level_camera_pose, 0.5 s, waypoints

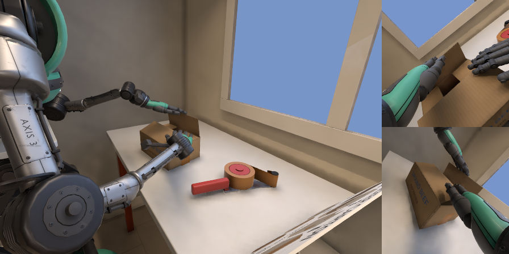R -53 363 670, -6 89 44, 1 -45 90, 31, tips 55 104 75, 27 145 95, 5 155 100, -18 145 97, -40 124 84. L -107 292 821, 26 97 4, -88 25 -41, 31, tips 55 -104 74, 27 -146 94, 4 -153 102, -17 -146 96, -40 -125 83. Base. Camera 435, 0 34 94, 100 -1 0
R487591417494589544501455590031t500500500i500500500m500500500r500500500l500500500 L473573455526597504412525459031t500500500i500500500m500500500r500500500l500500500 B500500500

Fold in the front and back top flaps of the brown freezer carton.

R486592417494590543500457590028i500498502m501495506 L466587449536593513416538461029t500500501i500505505r500502501l500503502
